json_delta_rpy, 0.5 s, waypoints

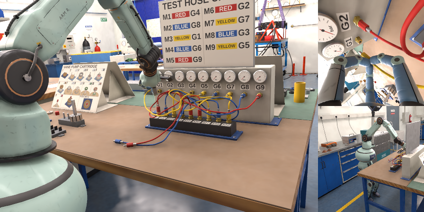R 647 108 951, 60 45 -67, -80 28 -53, 3, tips 0 -10 130, 9 0 135, -9 1 134. Base. Camera -315 -592 1179, 80 55 -25, 55 -83 -9

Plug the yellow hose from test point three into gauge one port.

{"arm": {"position": {"x": 21.6, "y": 14.6, "z": -26.6}, "rotation": {"roll": 0.2, "pitch": 0.4, "yaw": -3.0}, "grip": 0.00, "thumb": {"thumb_x": 0.0, "thumb_y": 1.0, "thumb_z": -0.9}, "index": {"index_x": -13.9, "index_y": -3.8, "index_z": -9.4}, "middle": {"middle_x": 13.7, "middle_y": -3.7, "middle_z": -9.5}}, "base": {"forward": -0.3, "left": 0.4, "turn_left": 0.0}}
